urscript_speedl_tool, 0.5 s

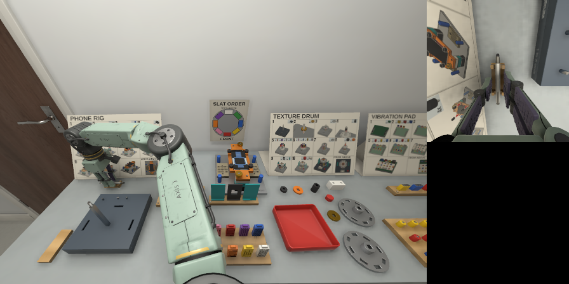R -456 523 430, 0 100 0, 0 0 -100, 23. Base. Head 0 36. Camera 558, 0 59 81, 100 0 0

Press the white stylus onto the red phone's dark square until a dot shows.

speedl(in_tool([-0.001, 0.000, 0.007, 0.00, 0.00, 0.00]), a=5)
rq_move(207)
set_base([0.000, 0.000, 0.000])
set_head([0.00, 0.00])
